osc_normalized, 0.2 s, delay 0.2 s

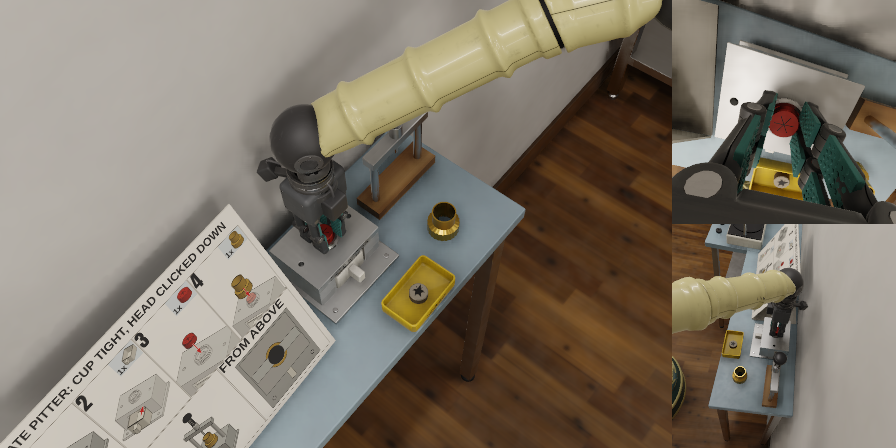R 715 259 102, 0 0 -100, 29 -96 0, 26. Camera 160 470 1118, 47 -20 -86, -52 -85 -9

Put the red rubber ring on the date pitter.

[-0.003, 0.004, 0.000, 0.000, 0.000, 0.000, 0.19]
